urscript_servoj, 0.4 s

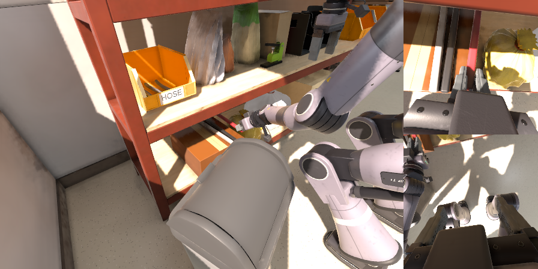R joints 87 11 -94 105 -94 87 -85, 341 2 500, 0 0 -100, 0 -100 0, 94. L joints 17 18 -47 59 -22 -27 63, 516 207 179, 73 -3 -68, -8 -100 -5, 17. Torso joints 115. Camera -24 750 713, 68 -41 -60, -56 -82 -7
servoj([1.5136, 0.1871, -1.6344, 1.8381, -1.6443, 1.5130, -1.4871]) # right
rq_move(0) # right
servoj([0.3005, 0.3098, -0.8245, 1.0343, -0.3768, -0.4717, 1.0956]) # left
rq_move(210) # left
set_torso([0.115])

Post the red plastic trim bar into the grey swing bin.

servoj([0.3847, 0.6751, -1.0705, 1.5149, 0.1361, -0.7431, 0.7436]) # left
rq_move(254) # left
